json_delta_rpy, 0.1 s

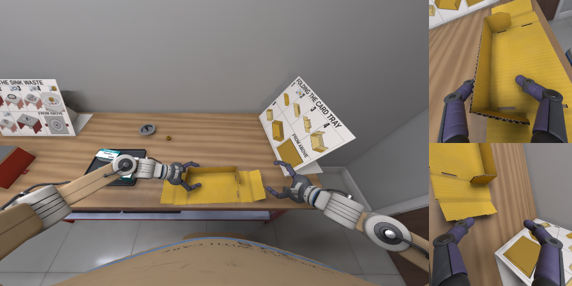R 353 -237 101, 70 40 -59, 70 -23 68, 91, tips 0 -57 146, 0 51 146. L 387 71 24, 17 -77 -62, -97 -3 -23, 57, tips 0 35 144, 0 -38 147. Base. Head 0 52. Camera 89 0 649, 62 0 -78, 0 -100 0

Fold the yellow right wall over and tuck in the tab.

{"right": {"position": {"x": -4.4, "y": -7.7, "z": -11.1}, "rotation": {"roll": 4.1, "pitch": 2.2, "yaw": -3.6}, "grip": 0.58, "thumb": {"thumb_x": 0.0, "thumb_y": 2.5, "thumb_z": 0.1}, "index": {"index_x": 0.0, "index_y": -3.1, "index_z": 0.1}}, "left": {"grip": 0.47}}
